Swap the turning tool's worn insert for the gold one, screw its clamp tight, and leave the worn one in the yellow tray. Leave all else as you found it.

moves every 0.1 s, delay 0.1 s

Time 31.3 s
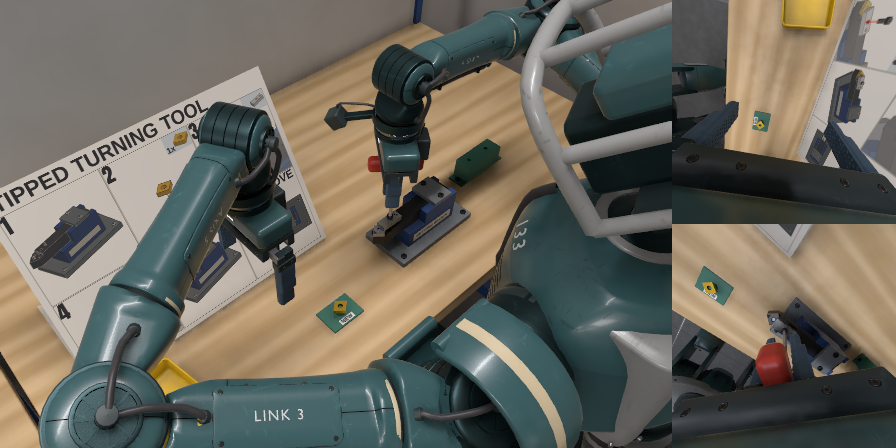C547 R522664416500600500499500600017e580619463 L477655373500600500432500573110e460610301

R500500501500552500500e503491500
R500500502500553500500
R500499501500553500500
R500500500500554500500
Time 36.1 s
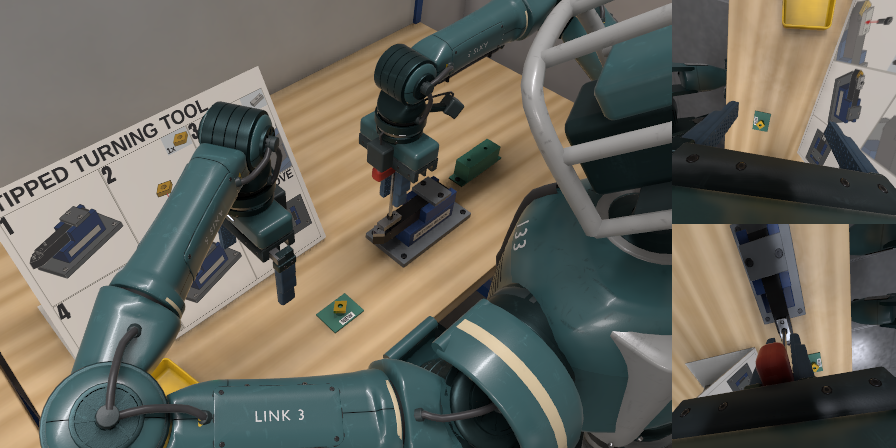C547 R523665416500600500580500439017e582610462 L477655373500600500432500573110e460610301

R499502500500445500500e498509502
R499503500499445500500
R499503500499445500500
R499503499500445500500
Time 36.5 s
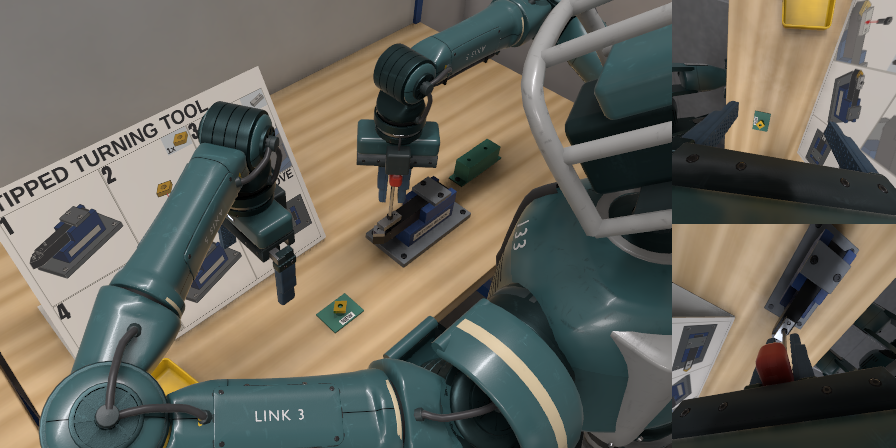C547 R523665417500600500599500517017e582614463 L477655373500600500432500573110e460610301

R499503499500445500500e498508501
R499503499500445500500
R499502499499445500500
R499502499499445500500
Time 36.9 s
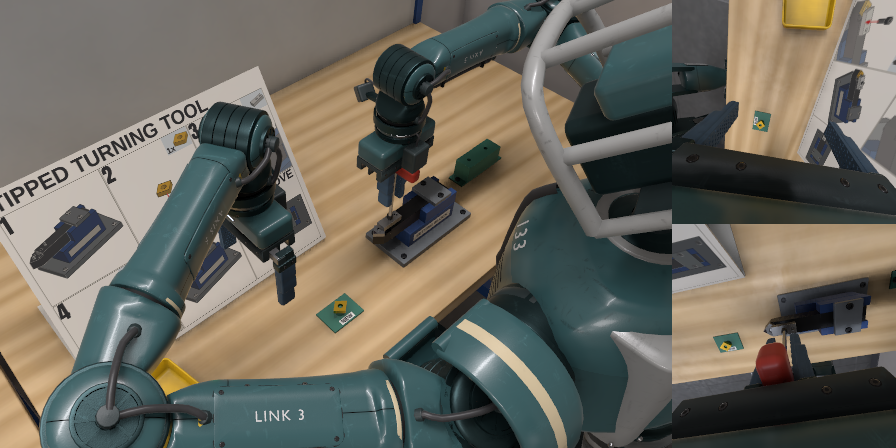C547 R522665416500600500554500584017e581617463 L477655373500600500432500573110e460610301

R500502498500445500500
R500501498500450500500e498505500
R500499499500471500500
R500496500499497500500
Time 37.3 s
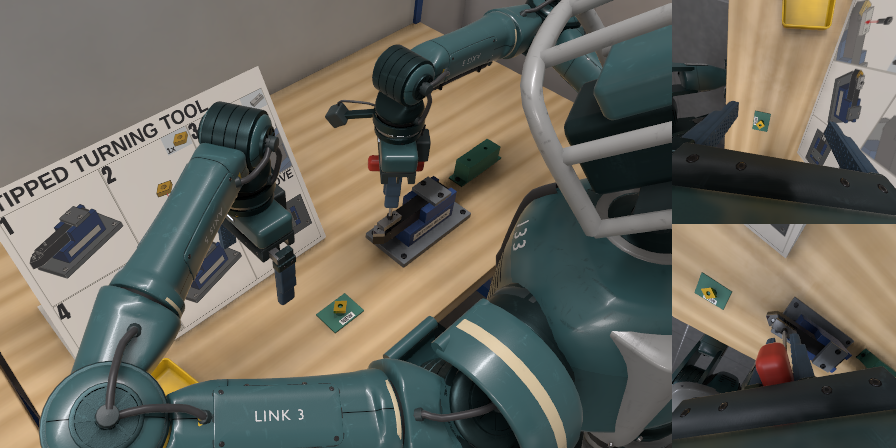C547 R522665416500600500492500600017e580620463 L477655373500600500432500573110e460610301

R500495500499524500500
R500497500500544500500
R500500501500552500500
R500500501500553500500e502491499
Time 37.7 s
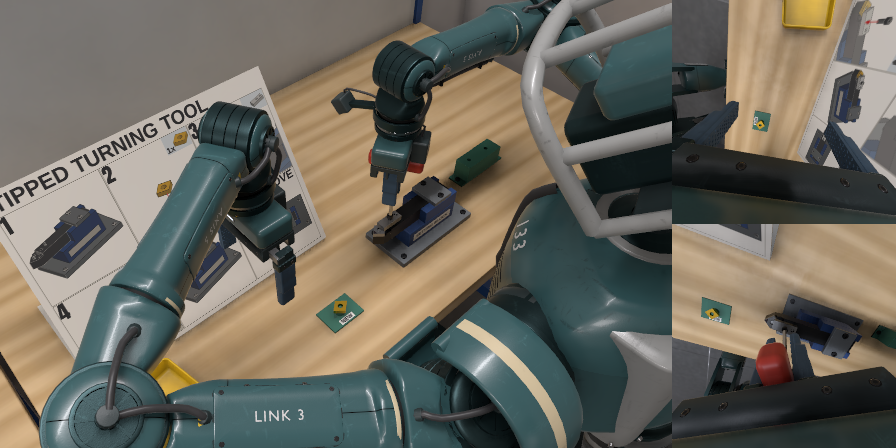C547 R522664416500600500536500593017e580618463 L477655373500600500432500573110e460610301

R500499501500553500500
R501499500500553500500
R501500500500553500500e503490499
R501500501500553500500
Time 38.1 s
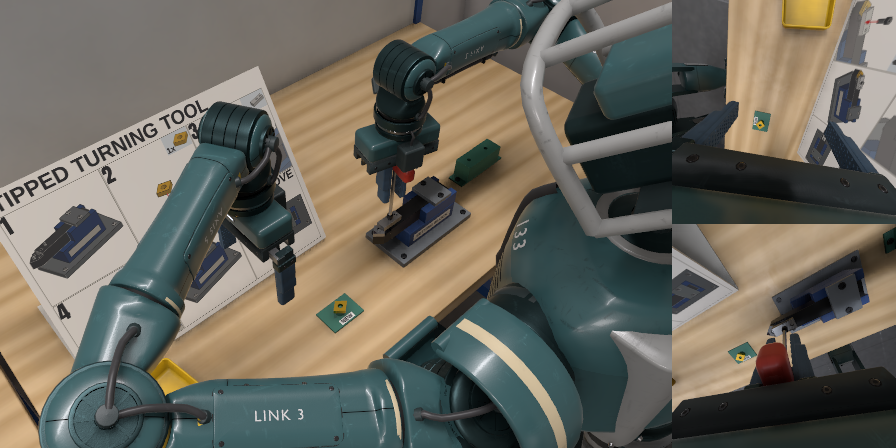C547 R523664416500600500596500529017e581613463 L477655373500600500432500573110e460610301

R500500501500554500500
R501500500500554500500
R501499499500553500500e503488497
R501500500500553500500
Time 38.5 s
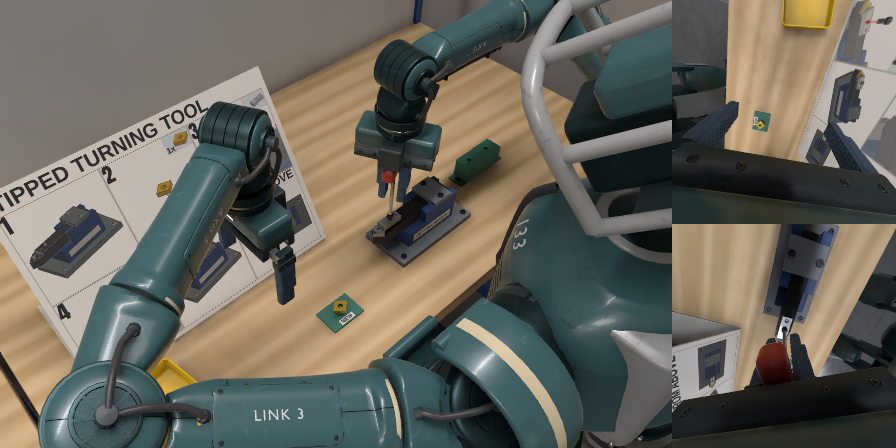C547 R523664416500600500587500450017e583609462 L477655373500600500432500573110e460610301

R500500500500553500500
R500500500500554500500
R500500499500554500500e502487496
R501500498500553500500
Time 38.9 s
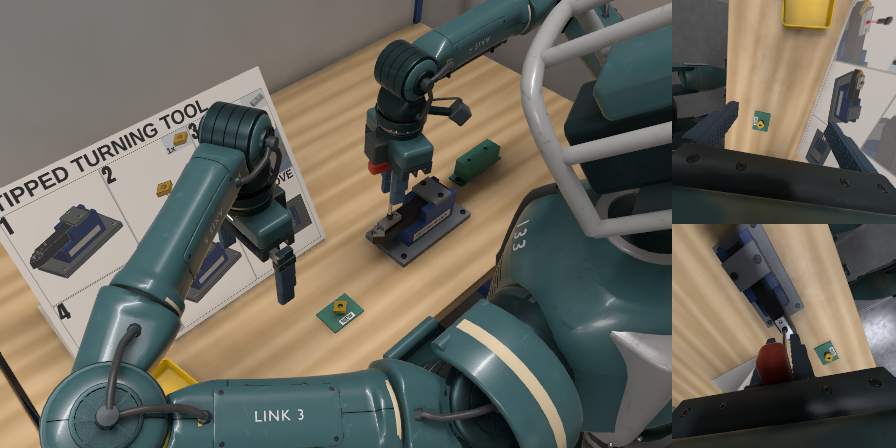C547 R523664416500600500523500403017e584604461 L477655373500600500432500573110e460610301

R501500499500553500500
R500500499500554500500
R500500499500554500500e501485493
R500500499500553500500
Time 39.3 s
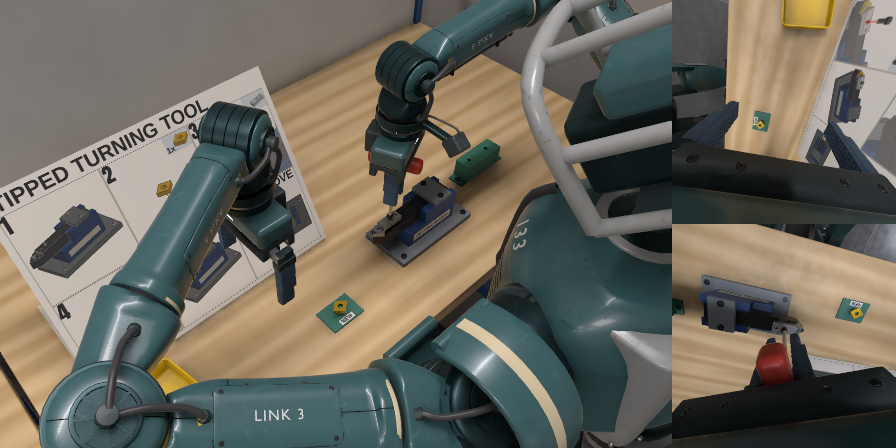C547 R523664416500600500445500416017e584599458 L477655373500600500432500573110e460610301

R500500500500553500500
R499500500500553500500
R499500500500553500500
R499500499500554500500
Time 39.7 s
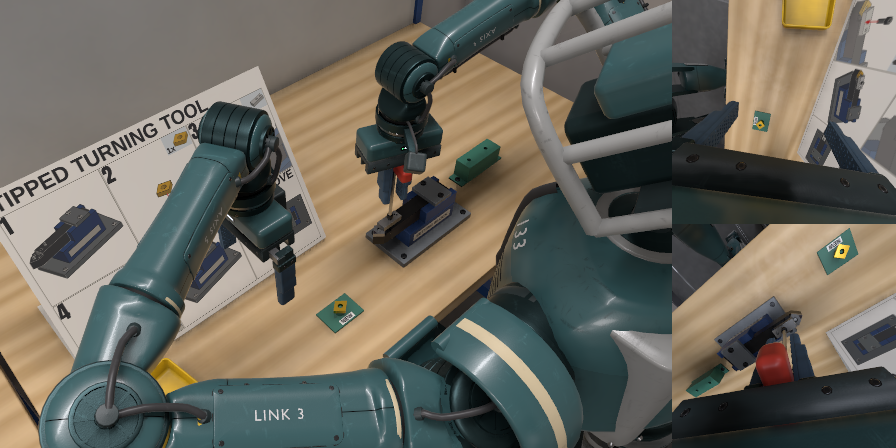C547 R523664416500600500404500472017e585594456 L477655373500600500432500573110e460610301

R499500500500554500500e501483488
R499499500500550500500
R500499500500530500500
R500500500500510500500
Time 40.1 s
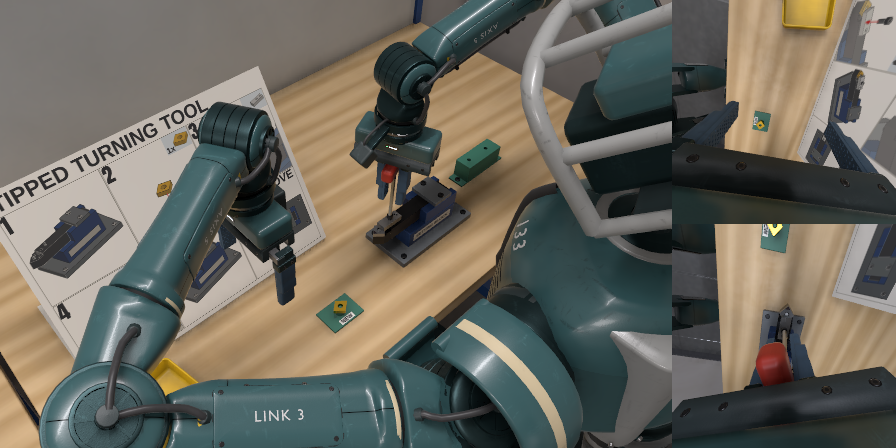C547 R523664416500600500411499545017e585587451 L477655373500600500432500573110e460610301

hold
R500500500500500500500
hold
R500501500
hold
R500503500
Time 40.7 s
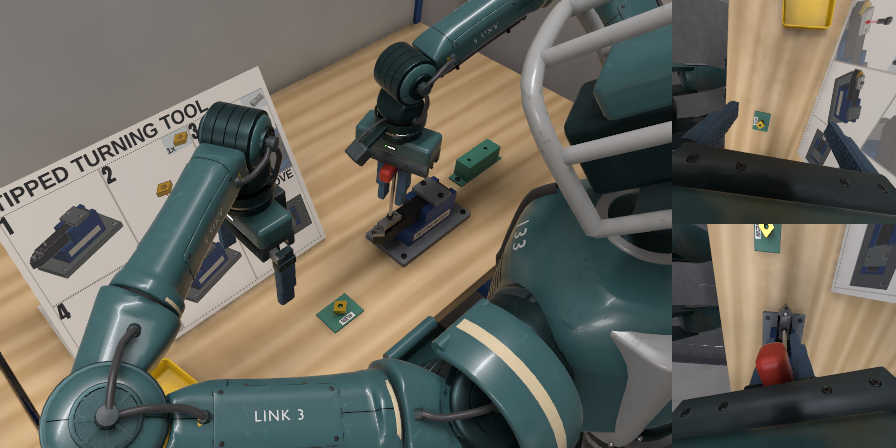C547 R523664416500600500412499548017e585587451 L477655373500600500432500573110e460610301

R500504500500497500500
R500504500500478500500
R500502500500456500500
R501502500499447500500
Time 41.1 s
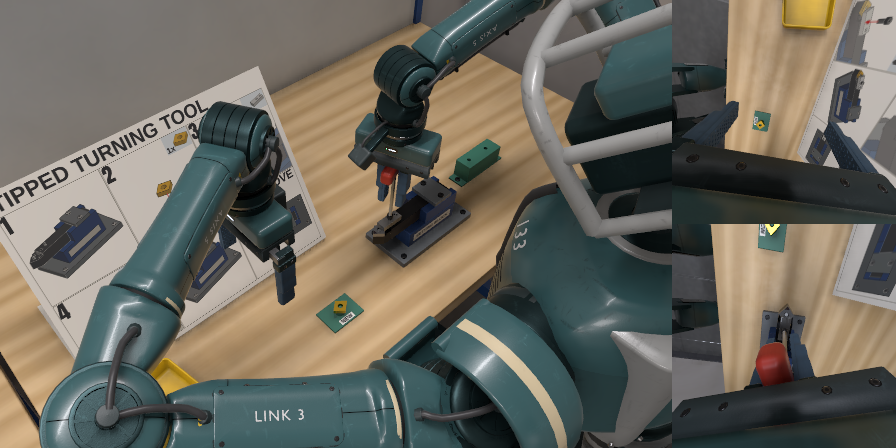C547 R523665416500600501404500527017e585590453 L477655373500600500432500573110e460610301

R501502500499446500500
R500502500500445500500
R500502500500445500500e499514508
R500502500499445500500
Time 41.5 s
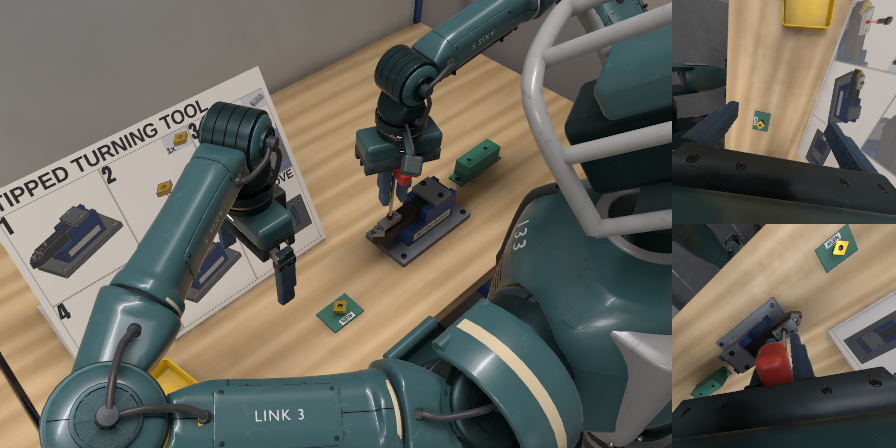C547 R523665416500600500415500448017e584597457 L477655373500600500432500573110e460610301

R500502501499445500500
R500502501500444500500
R500502501500445501500e499512505
R499502501499445501500
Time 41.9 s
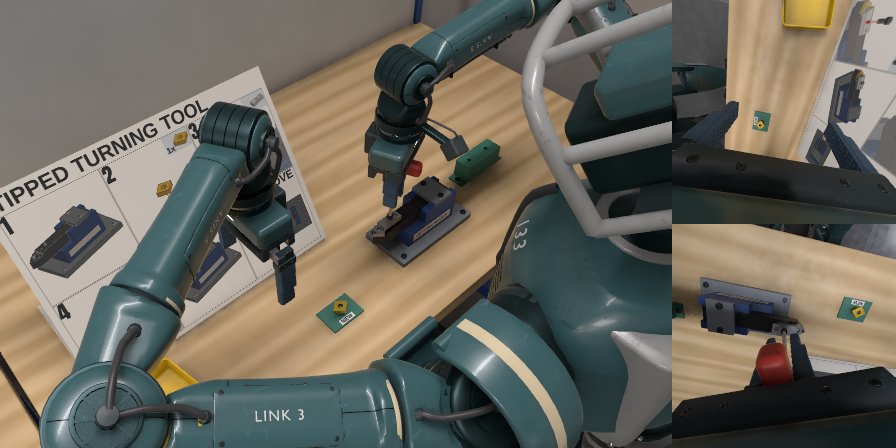C547 R523665416500600500471500404017e584601459 L477655373500600500432500573110e460610301

R499502501499445500500
R499502501500445500500
R499502501500445501500
R498502501500445501500e498510503
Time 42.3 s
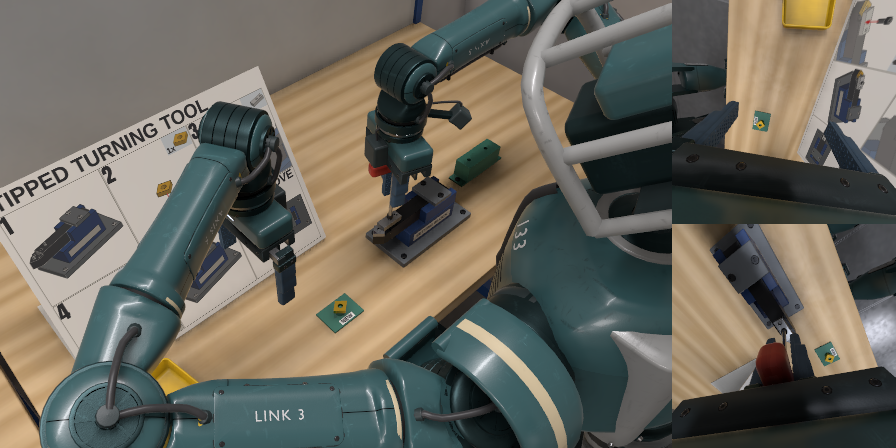C547 R523665416500600500559500419017e583608462 L477655373500600500432500573110e460610301

R498502501500445500500
R498502500500445500500
R498502500500445500500
R498502500500445500500
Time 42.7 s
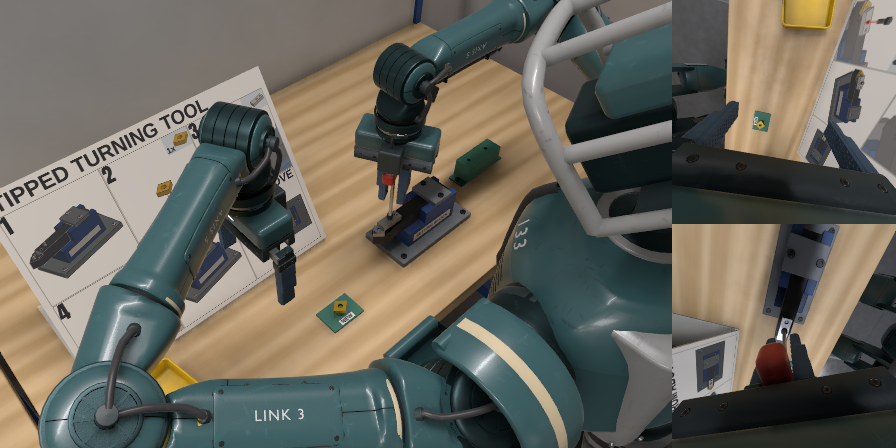C547 R523665417501600500599499489017e582612463 L477655373500600500432500573110e460610301

R499502499499444500500e498508501
R499502499499444501500
R499502499500445501500
R499502499500445500500
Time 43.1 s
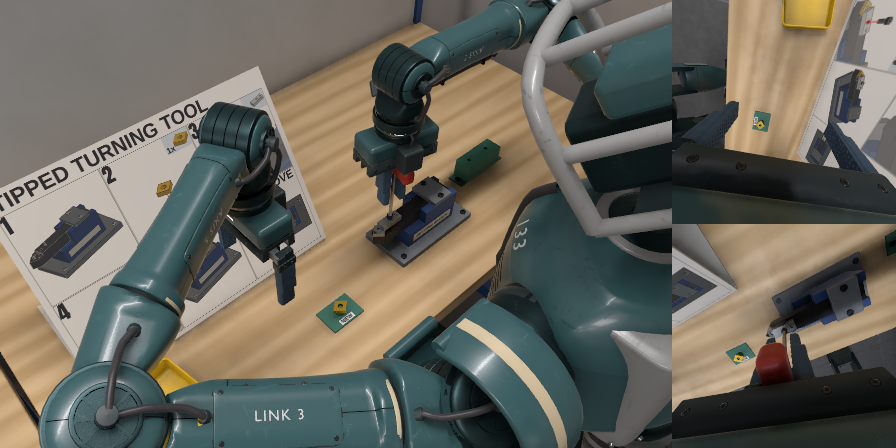C547 R522665416500600500582500558017e581615463 L477655373500600500432500573110e460610301

R499502499500445500500
R499502499500445500500
R500502499500449500500e498506500
R500502499500468500500
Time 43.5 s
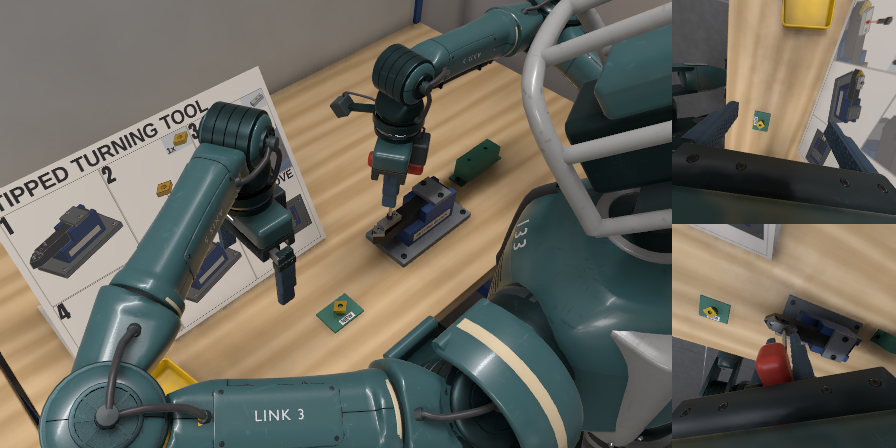C547 R522665416500600500513500599017e580619463 L477655373500600500432500573110e460610301

hold
hold
R499502500499499500500
hold
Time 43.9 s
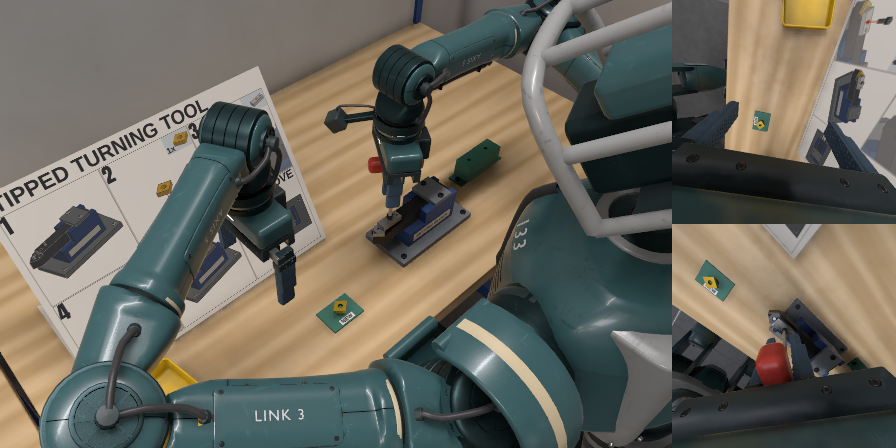C547 R522665416500600501485499599017e580619463 L477655373500600500432500573110e460610301

hold
R500491500500503500500
R503481503500506500500 L501501501500500500460
R516482516500509500500 L508503508500500500460
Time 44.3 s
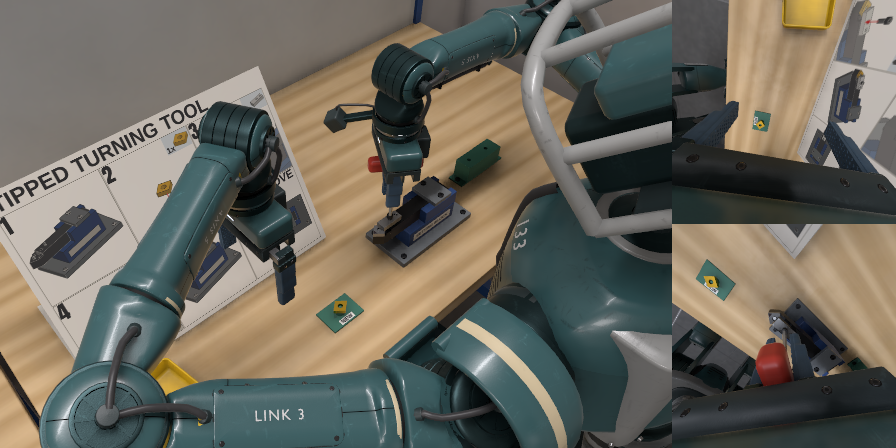C547 R522663416500600500486500599017e580619463 L477655373500600500432500573110e460610301

R530491530500510500500 L517506517500500500460
R538498537500510500500 L528509527500500500460
R539500538500510500500e553503515 L535512532500500500460
R539501538500511500500e554502510 L538513535500500500460
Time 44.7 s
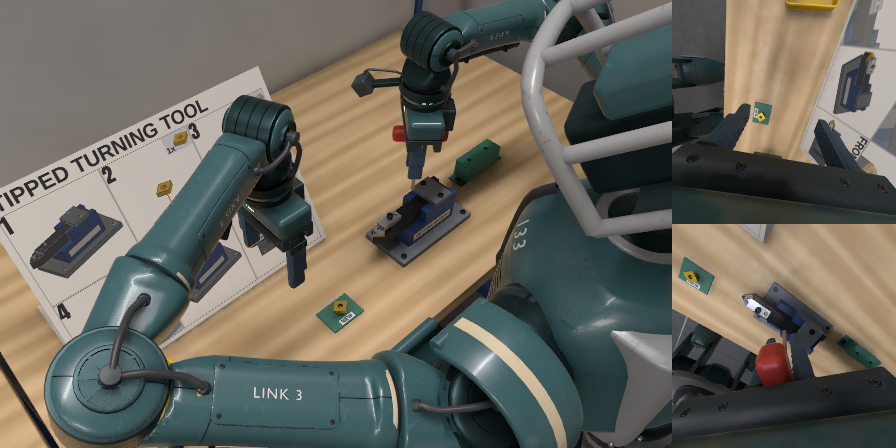C547 R533659427500600500500500600017e594618469 L484657380500600500432500573078e459608309

R539501539500511499500 L538513537501500500463
R539500539500510499500 L538513537e511492551
R539499538500510499500 L537514536e515493551
R539500537500510500500 L538514536
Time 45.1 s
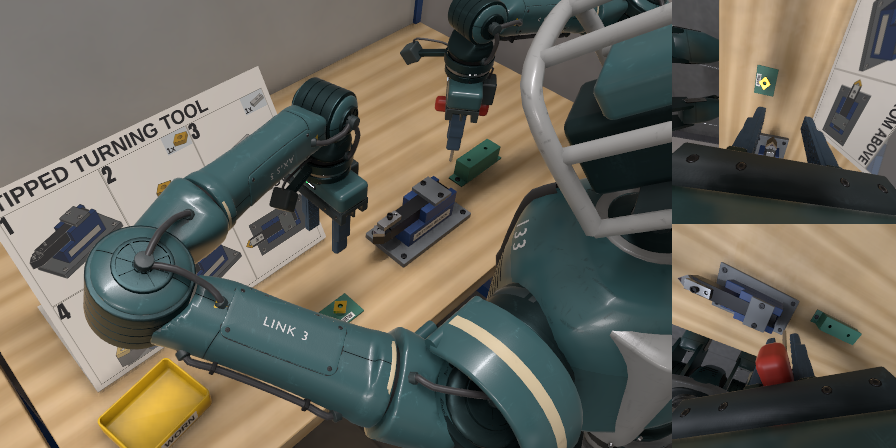C547 R550659444500600500516500599017e618621472 L500663396500600500432500573042e461604332

R537500536500510500500 L538514535
R528500528501508499500 L532513530
R518499518501505499500 L526511524
R509499508 L519509518
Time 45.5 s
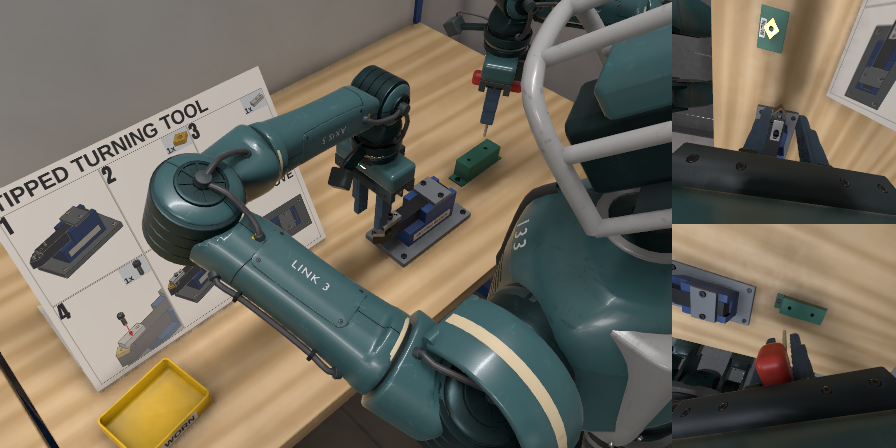C547 R566659459500600500530501595017e637624470 L516669411500600500432500573032e469604353

R503500503500501500500 L516508513
L509505507
hold
L500500500
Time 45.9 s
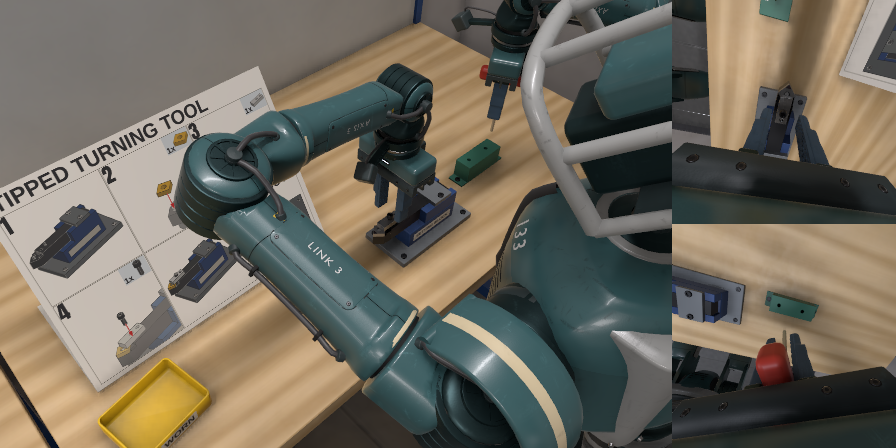C547 R568659462500600500532500595017e640625469 L523672417500600500432500573032e474606361

hold
L500501500
L500506500
L501512499500501500500
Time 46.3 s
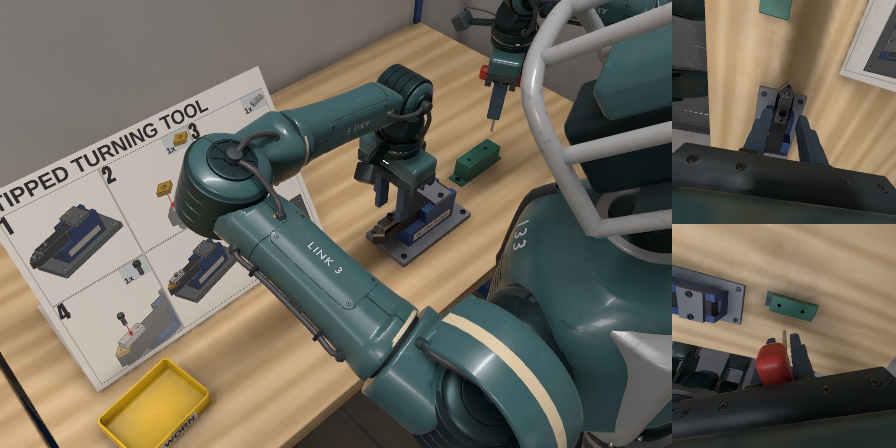C547 R568659462500600500532500595017e640625469 L523673417500600501432500573032e474606361

L502512499
L501509500
hold
L500501500
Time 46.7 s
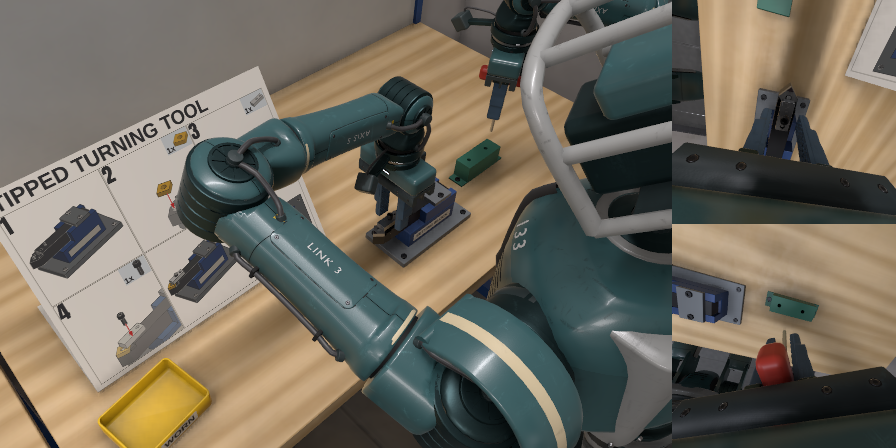C547 R568659462500600500532500595017e640625469 L524677417500600500433500574032e474608362

L500500500500500500468
hold
hold
hold
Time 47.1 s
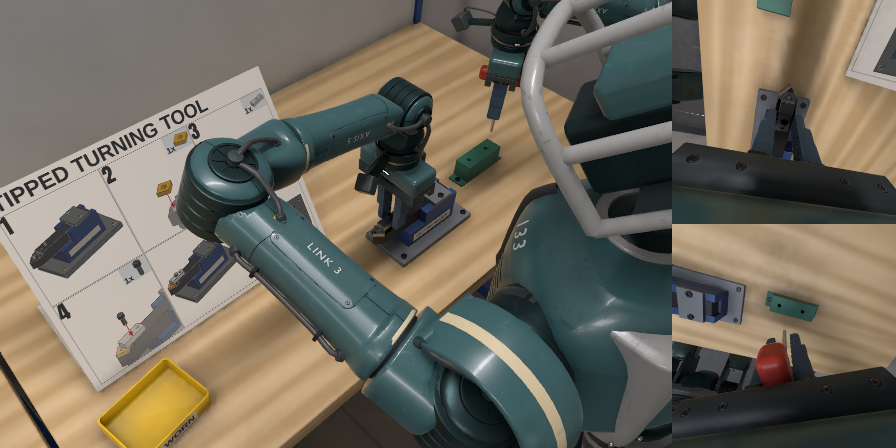C547 R568659462500600500532500595017e640625469 L524677417500600500433500574016e474608362

hold
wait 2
L500498500
L501496500
L501494501
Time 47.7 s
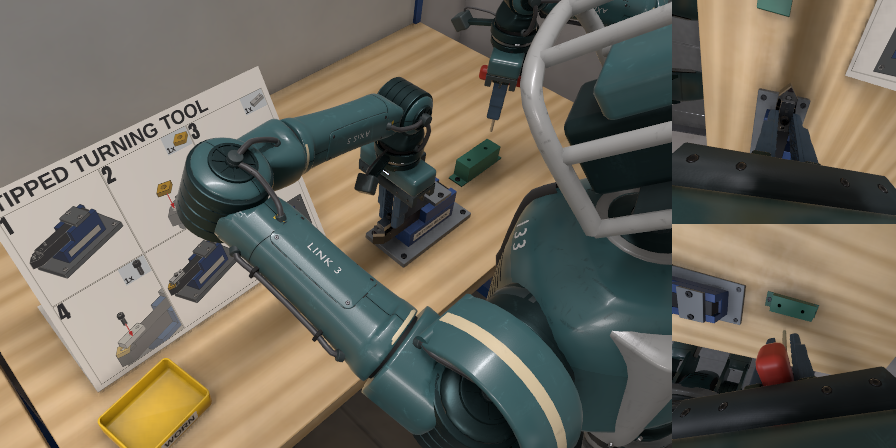C547 R568659462500600500532500595017e640625469 L524677417500600500433500574016e474608362

L500495500
L500497500
L500499500
hold
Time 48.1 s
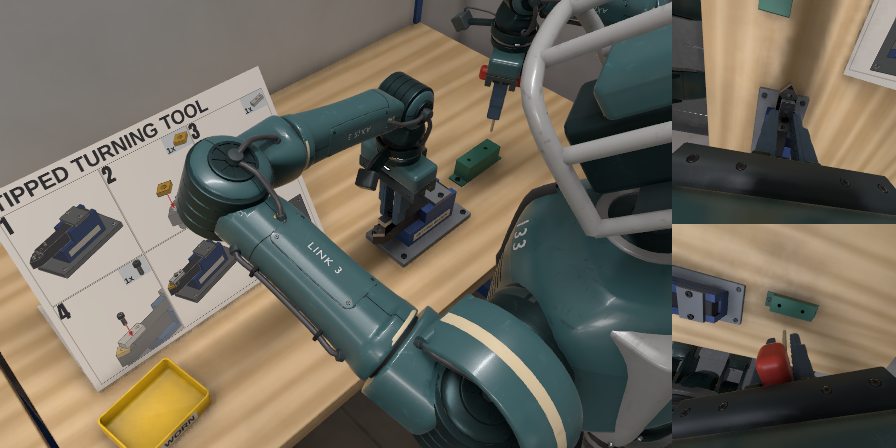C547 R568659462500600500532500595017e640625469 L524675417500600500433500574016e474607362

hold
L492494496e497493492
L482489491
L471492486
L464499482
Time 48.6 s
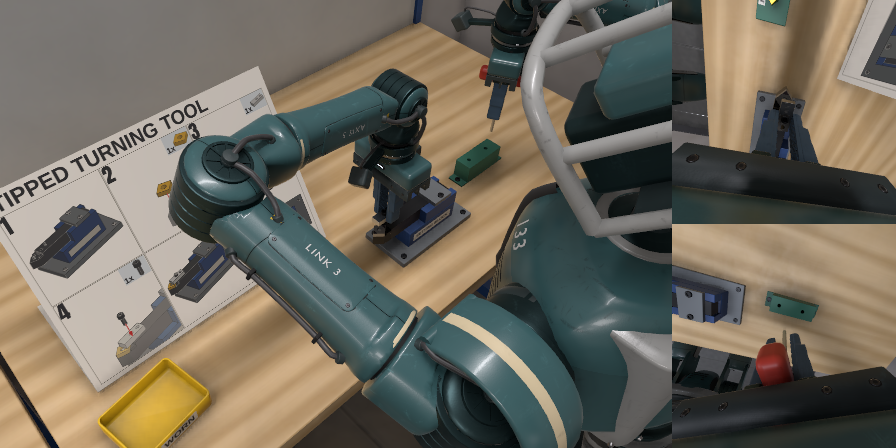C547 R568659462500600500532500595017e640625469 L520673415500600501433499574016e472605358

L463510482499499500500
L469520485
L483530491
L496537497
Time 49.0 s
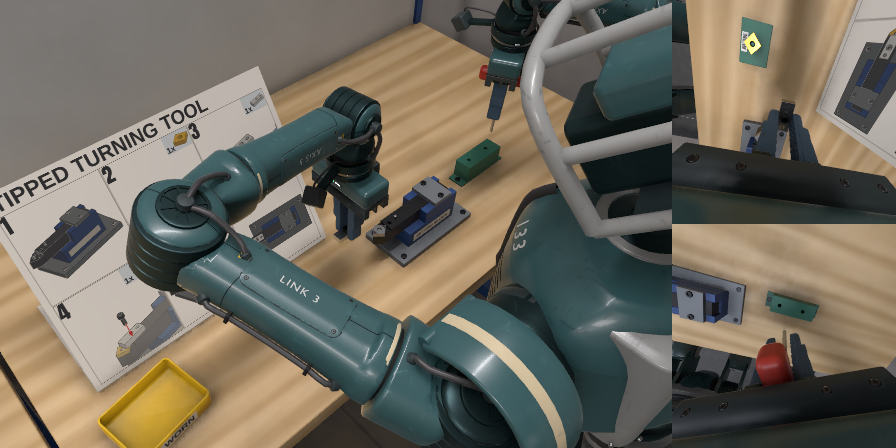C547 R568659462500600500532500595017e640625469 L504678407500600500432500573016e463611346

L501535500
L501529500
L500521500
L499514501501500500516e501502503
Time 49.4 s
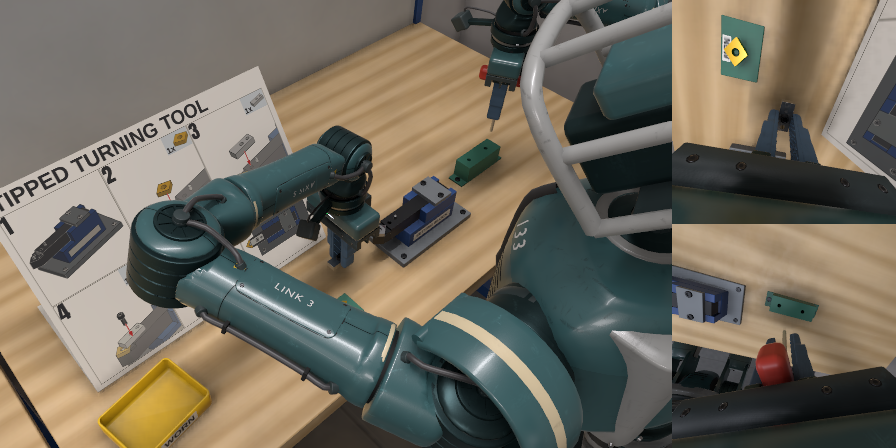C547 R568659462500600500532500595017e640625469 L504691407500600500432500573016e463616348

L499506501e500499500
L500501500
hold
hold
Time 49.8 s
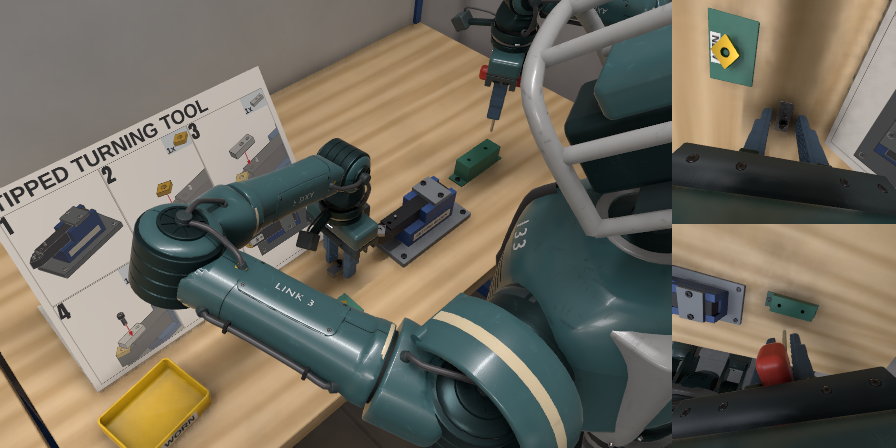C547 R568659462500600500532500595017e640625469 L504695407500600501432500573032e463617348

hold
hold
L501490502504500496506
L502480503508500491500
L502475503510500489500
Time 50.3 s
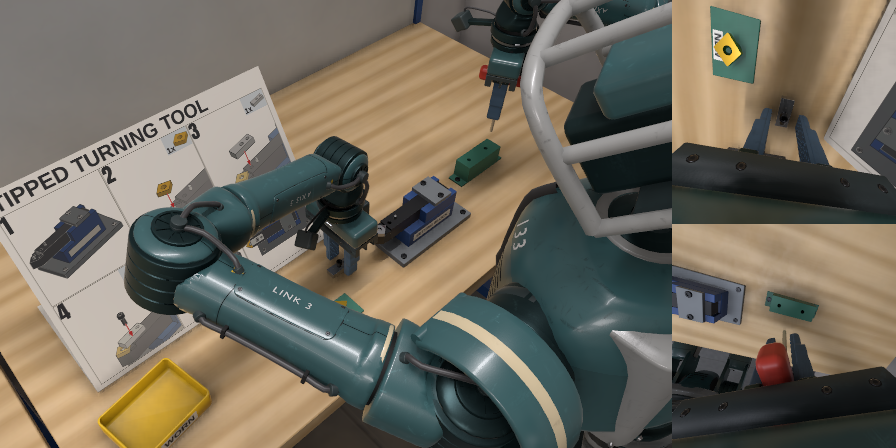C547 R568659462500600500532500595017e640625469 L504691408506600507432500573038e461617344

L503473504510500489500
L505473504511500488500
L507476503511500488500
L510481503511500488500
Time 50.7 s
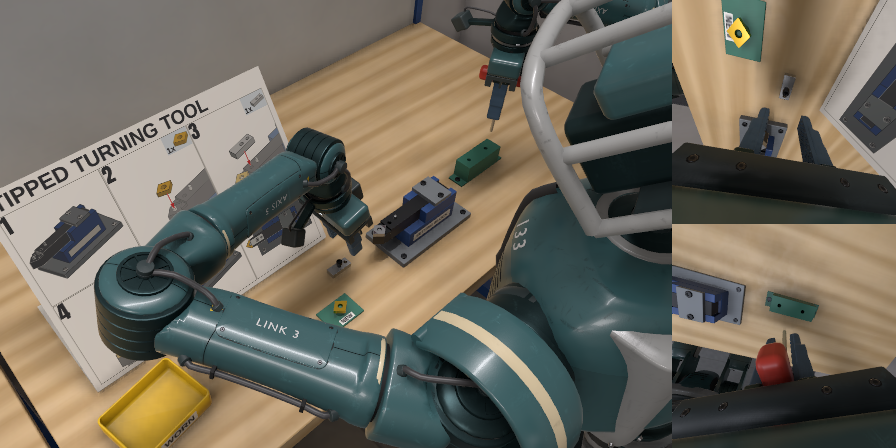C547 R568659462500600500532500595017e640625469 L506679409523595523432499573038e457618332

L514485505510500488500
L519492506510500488500
L523497506511500488500
L523499505510500488500
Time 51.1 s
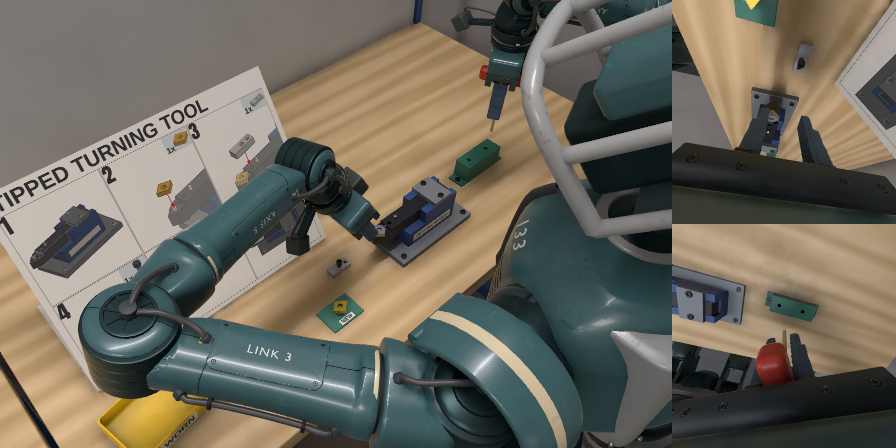C547 R568659462500600500532500595017e640625469 L514675412539584537432499573038e456624326

L520500505509500490500e499508496
L513500503e500504500
L504499501502500498500e500501499
L500500500e500501499
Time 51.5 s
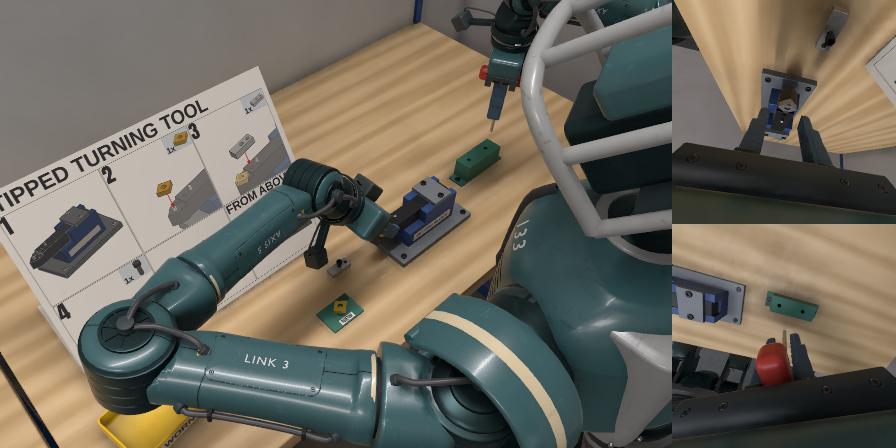C547 R568659462500600500532500595017e640625469 L520675413547577544432500573038e455626325

Le500500499
hold
hold
L499505500
